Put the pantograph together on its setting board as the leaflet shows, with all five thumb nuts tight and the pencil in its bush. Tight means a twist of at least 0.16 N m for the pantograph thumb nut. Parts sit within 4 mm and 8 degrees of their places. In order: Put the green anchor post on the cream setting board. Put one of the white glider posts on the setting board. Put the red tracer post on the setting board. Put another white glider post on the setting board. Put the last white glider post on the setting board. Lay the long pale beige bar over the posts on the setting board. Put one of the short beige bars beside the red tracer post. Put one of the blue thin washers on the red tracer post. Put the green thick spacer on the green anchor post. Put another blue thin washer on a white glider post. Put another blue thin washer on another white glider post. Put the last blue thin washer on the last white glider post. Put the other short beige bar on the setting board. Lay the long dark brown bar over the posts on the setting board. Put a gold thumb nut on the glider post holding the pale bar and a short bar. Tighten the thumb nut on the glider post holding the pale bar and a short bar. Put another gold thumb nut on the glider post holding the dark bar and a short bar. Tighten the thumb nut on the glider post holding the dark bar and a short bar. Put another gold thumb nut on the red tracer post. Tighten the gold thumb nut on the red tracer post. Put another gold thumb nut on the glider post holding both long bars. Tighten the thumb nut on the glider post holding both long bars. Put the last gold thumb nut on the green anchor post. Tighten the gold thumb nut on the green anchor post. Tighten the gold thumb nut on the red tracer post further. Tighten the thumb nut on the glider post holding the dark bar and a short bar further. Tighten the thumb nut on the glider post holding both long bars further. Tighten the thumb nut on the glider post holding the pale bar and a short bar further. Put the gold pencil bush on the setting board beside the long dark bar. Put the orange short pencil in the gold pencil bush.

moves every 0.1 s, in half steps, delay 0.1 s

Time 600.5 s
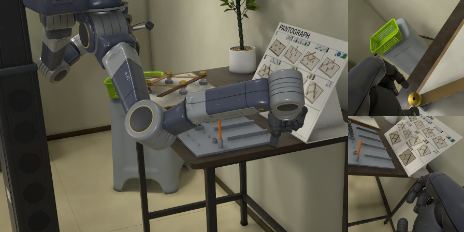C520 R549627557492595529532475591016t518525607i517568608m506543574r490540566l478539560e480609541 L452640801501600501492501400021t515478624i515428626m506456574r490460566l479461560e385621739

L498498500500468500500e521492518
L500498502500480500500
hold
L498498500
hold
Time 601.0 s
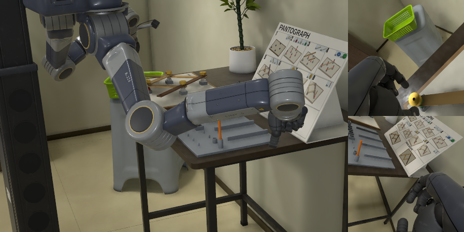C520 R549627557492595529532475591016t518525607i517568608m506543574r490540566l478539560e480609541 L452640801501600501512501401021t515478624i515428626m506456574r490460566l479461560e389620742

hold
Lt500505501i500494501m499500505
Lt500515502i502486502m499498522
L498500500t500524501i506473500m498475543
Lt500526499i507474498m498443544
Lt500521497i506484498m501441528
Li504492498m502465508
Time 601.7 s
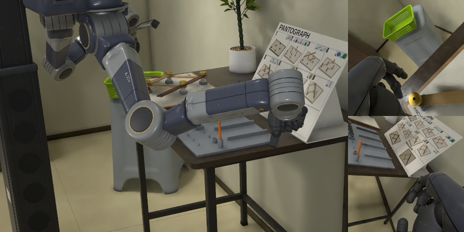C520 R549627557492595529532475591016t518525607i517568608m506543574r490540566l478539560e480609541 L452639801501600501511501401067t515501626i520402626m504435617r490460566l479461560e389620742

Lm502484500
hold
Lt500496501i500506501m500505500
Lt500489502i500512501m500511500
Lt500487501i500513500
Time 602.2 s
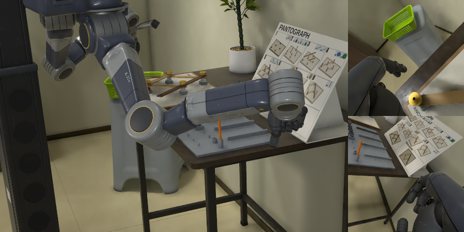C520 R549627557492595529532475591016t518525607i517568608m506543574r490540566l478539560e480609541 L452639801501600501511501401096t515511623i524396625m506395626r490460566l479461560e389620742

Lt500487500i500510499m500511499
Lt500490500i500511500m500511500
Lt500489500i500513500m500512500
Lt500487500i500513500m500512500
Li500506500m500512500
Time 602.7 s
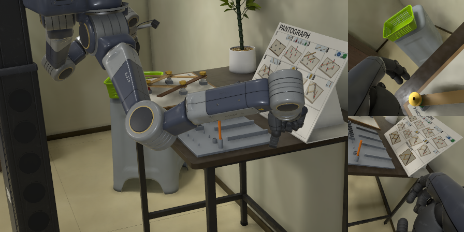C520 R549627557492595529532475591016t518525607i517568608m506543574r490540566l478539560e480609541 L452639801501600501511501401062t515493625i524416625m506415626r490460566l479461560e389620742

Lt500491500i500505500m500505500
Lt500498500m500504500
Lt500497500
Lm500503500
Lt500493499i500504500m500505499r500500498l500500498
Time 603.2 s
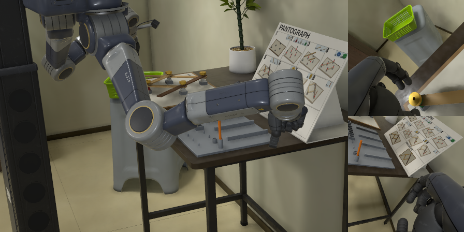C520 R549627557492595529532475591016t518525607i517568608m506543574r490540566l478539560e480609541 L452639801501600501511501401041t515481625i524426625m506426625r490460566l479461560e389620742

Lt500499500i500501500m501500500r500500501l500499500
Lr500500501l500500501
Li500498500r500500501l500500501
Lm500499500
L498502500
L498512500
L498522500
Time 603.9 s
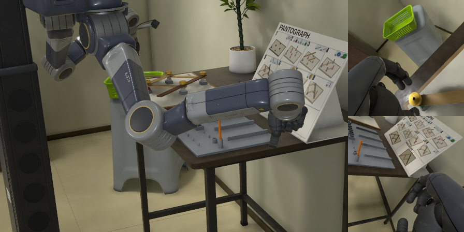C520 R549627557492595529532475591016t518525607i517568608m506543574r490540566l478539560e480609541 L452640801501600501511501401039t515480625i524426625m507426625r490460566l479461560e389621742

L498524500
L498520500
L498512500
hold
hold
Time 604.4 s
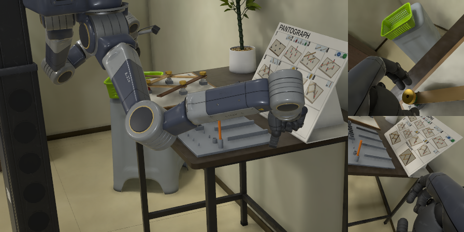C520 R549627557492595529532475591016t518525607i517568608m506543574r490540566l478539560e480609541 L452645801501600501511500401039t515480625i524426625m507426625r490460566l479461560e389623739

hold
L498498502498500502500
Lt500495500i500504500m500504500
Lt500494500i500505500m500505500
Li500505500m500505500
Lt500495500i500505500m500505500
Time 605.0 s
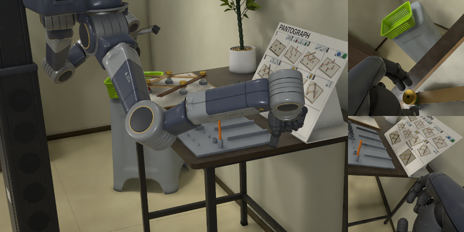C520 R549627557492595529532475591016t518525607i517568608m506543574r490540566l478539560e480609541 L452645801500600500511500401035t515478625i524428625m507428625r490460566l479461560e389622740

Lt500496500i500505500m500505500
Lt500496500i500505500m500505500
Lt500495500i500505500m500505500
Lt500500499i500505500m500503500
Li500503500m500500499
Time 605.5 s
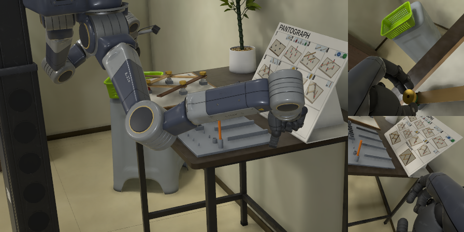C520 R549627557492595529532475591016t518525607i517568608m506543574r490540566l478539560e480609541 L452645801500600500511500401020t515471625i524436625m507436626r490460566l479461560e389622740

Lt501488496i499505498m499505497r500500499l500500499
Lt502476493i498509497m499510496r500500497l501500497
Lt502475492
Lt502479494i498509497r500500497
Lt501481494m500511496r500500497l501500497
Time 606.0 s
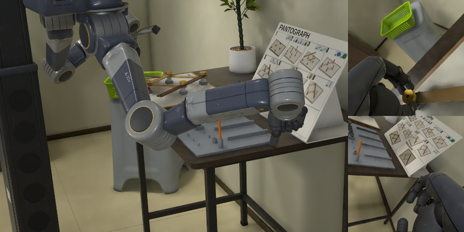C520 R549627557492595529532475591016t518525607i517568608m506543574r490540566l478539560e480609541 L452645801500600500511500401017t515468624i524437626m506436625r490460564l479461557e389622740

L498500502500504500500i498511496
L498500502500524500500r500500497
L498500502500542500500r500500497l500500498
L498498500500550498500t501479492l500500498e464498485
L498498500500554498500t502476491i499512496m500512495r500499497l500499498
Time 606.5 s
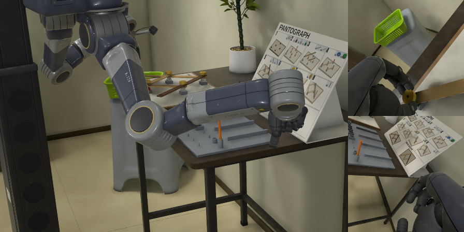C520 R549627557492595529532475591016t518525607i517568608m506543574r490540566l478539560e480609541 L452645801500600499495499400017t515469624i523438625m506437625r490460560l479461554e386623738

L498500502500554498500t502474490m500513494
L498500502500552500500t502473490i498513495l500499499
L498500500500552500500r500499499l500499499e471486501
L498500500500554498500t502472489i497513495m499514494
L498500502500554498500r499499499l500499499
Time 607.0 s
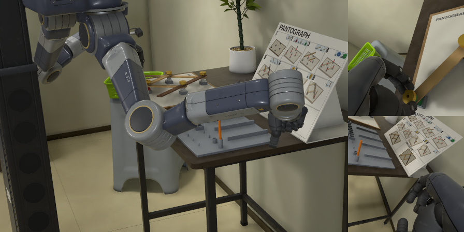C520 R549627557492595529532475591016t518525607i517568608m506543574r490540566l478539560e480609541 L452645801500600499447499415016t515469624i524438625m507437625r490459557l479460552e377621736

L498500502500552500500
L498500502500552500500
L498500500498554498500r500498499
L498500500498554498500
L498500500500552500500
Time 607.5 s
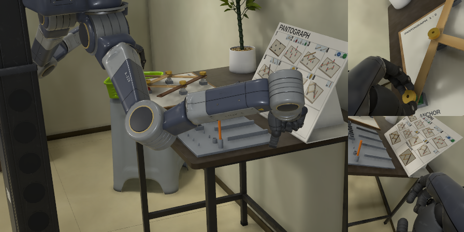C520 R549627557492595529532475591016t518525607i517568608m506543574r490540566l478539560e480609541 L452645800500600499413499451016t515469624i524438625m506437625r490458556l478458551e374616740

L500500500500552500500e507474528
L500500500500554500500
L498500500500554498500
L498500500500554498500
L498500500500552500500
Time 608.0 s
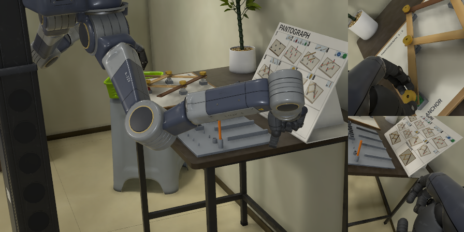C520 R549627557492595529532475591016t518525607i517568608m506543574r490540566l478539560e480609541 L452645800499600499400499494016t515469624i524438625m506437625r490457556l478458551e377609747

L498500500500552500500
L498500500500554500500e534464535
L500500500500554500500
L500500500500552500500
L500500500500552500500
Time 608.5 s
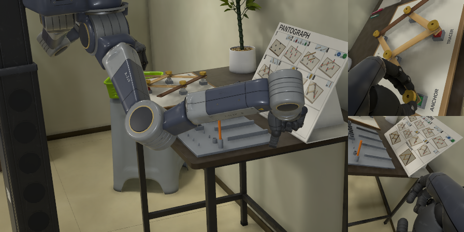C520 R549627557492595529532475591016t518525607i517568608m506543574r490540566l478539560e480609541 L451645799499600499412500547016t515469624i524438625m506437625r490457556l478458551e386601756

L498500500500554500500
L498500498500550500500
L500498498500530500500
hold
L498498500500502500500
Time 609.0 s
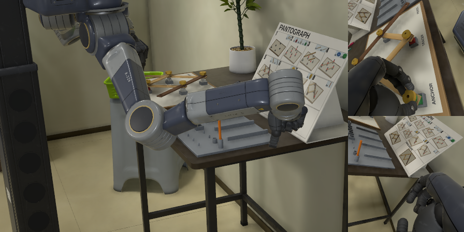C520 R549627557492595529532475591016t518525607i517568608m506543574r490540566l478539560e480609541 L450645799499600499439500579016t516469624i524438625m506437625r490457556l478458551e398594761

hold
hold
Lt500478493i498510497m500510496
Lt500492498i499503499m500504499
Lt500501500i500499500m500499500
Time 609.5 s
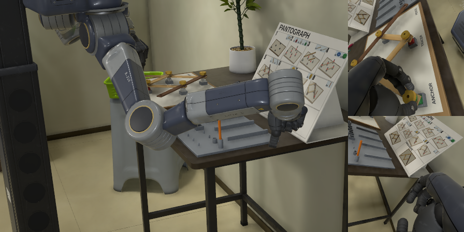C520 R549627557492595529532475591016t518525607i517568608m506543574r490540566l478539560e480609541 L450645799499600499440500580016t516469624i524438625m506437625r490457556l478458551e398594761

Lt500502500i500498500m500498500
Lt500503500i500497500m500497500
Lt500503500i500496500m500496500
Lt500508500i500492500m500492500r500502504l500501504
Lt500506500m500494500l500501503
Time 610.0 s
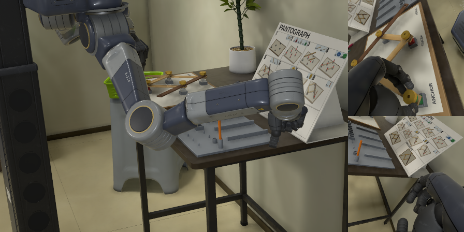C520 R549627557492595529532475591016t518525607i517568608m506543574r490540566l478539560e480609541 L450645799499600499440500580024t516473625i524435625m506434625r490457556l478458551e398594761

Lr500502507l501502506
Ll500500503
L498500498500494500500r500500504l500500503
L498502500500458500500r500500502l500500502e456522486
L498502500502422500500r500500502
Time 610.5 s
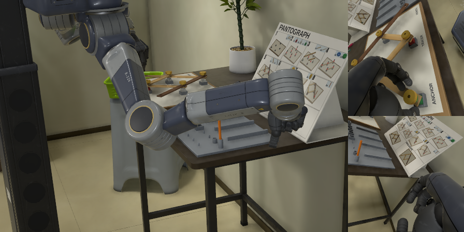C520 R549627557492595529532475591016t518525607i517568608m506543574r490540566l478539560e480609541 L450645799499600499438500579036t515479625i524428625m506428626r490459563l478460557e398594761

L496500497500404500500r500500502
L498498498500400500500l500500501e425556443
L498498500500400500500
L500498498500402500500
L500498498500402498500
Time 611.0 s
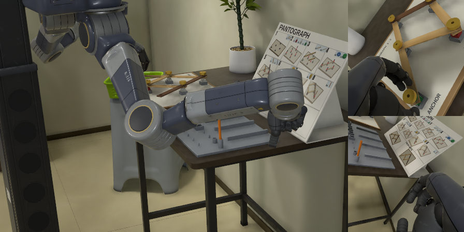C520 R549627557492595529532475591016t518525607i517568608m506543574r490540566l478539560e480609541 L451645799499600499401499516036t515479625i524428625m506428626r490459565l478460558e378607748

L498498498502402500500l501501501e478538455
L498498498502402500500
L500500500500402500500
L500500500500400500500
L500500500500400500500e544518504
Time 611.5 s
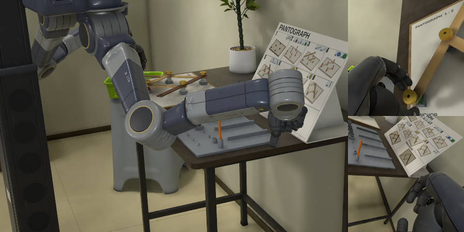C520 R549627557492595529532475591016t518525607i517568608m506543574r490540566l478539560e480609541 L452645800500600499435499424036t515479625i524428625m506428626r490459566l479461560e374618737

L498500500500400502500
L498500502500408502500
L498500500502442502500
L498502500500478502500
L496502499
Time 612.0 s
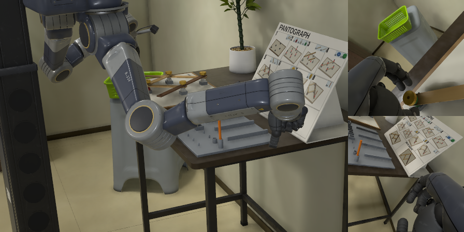C520 R549627557492595529532475591016t518525607i517568608m506543574r490540566l478539560e480609541 L452645802501600500509500400036t515479625i524428625m506428626r490459566l479461560e387622740

L496500499500500502500t500495500i500504500m500505500
Lt500494500i500505500
Lm500505500
Lt499495500i500505500m500506500
Lt499495500i500505500m500505500
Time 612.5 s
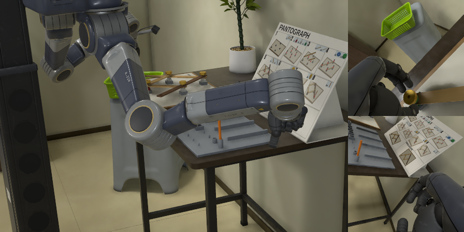C520 R549627557492595529532475591016t518525607i517568608m506543574r490540566l478539560e480609541 L452645802500600500511500401028t516475625i524432625m506432626r490459566l479461560e388621740

L498500500t500495500i500505500m500506500
Lt500500499i500505500m500501500
Lt500498499i500501500m500502499
Lt501487496i499504498m500506497r500500499l500500499
Lt502476492i498509496m500511495r500500497l500500497
